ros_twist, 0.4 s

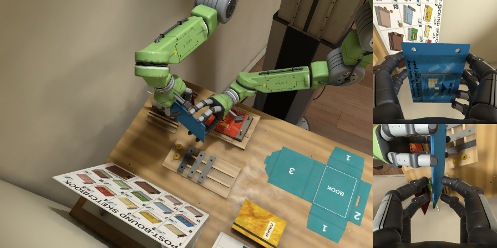R 499 -126 241, -18 2 -98, 98 -6 -18, 20, tips 19 -18 146, 18 18 147, -18 18 146, -18 -18 147. L 504 -54 190, 99 -9 11, -11 2 99, 103, tips 18 61 147, 18 -59 147, -18 -59 147, -18 61 147. Base. Camera 779 252 1014, -28 -36 -89, -66 75 -9

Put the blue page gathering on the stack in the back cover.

right_twist: {linear: {x: -0.001, y: -0.015, z: 0.000}, angular: {x: 0.00, y: 0.00, z: 0.00}}
right_gripper: {position: 0.020}
right_thumb: {thumb_x: 0.000, thumb_y: 0.000, thumb_z: 0.000}
right_index: {index_x: 0.000, index_y: 0.000, index_z: 0.000}
right_middle: {middle_x: 0.000, middle_y: 0.000, middle_z: 0.000}
right_ring: {ring_x: 0.000, ring_y: 0.000, ring_z: 0.000}
left_twist: {linear: {x: 0.002, y: 0.029, z: -0.028}, angular: {x: 0.00, y: 0.00, z: 0.00}}
left_gripper: {position: 0.088}
left_thumb: {thumb_x: 0.000, thumb_y: 0.000, thumb_z: 0.000}
left_index: {index_x: 0.000, index_y: 0.000, index_z: 0.000}
left_middle: {middle_x: 0.000, middle_y: 0.000, middle_z: 0.000}
left_ring: {ring_x: 0.000, ring_y: 0.000, ring_z: 0.000}
cmd_vel: {linear: {x: 0.000, y: 0.000}, angular: {z: 0.000}}
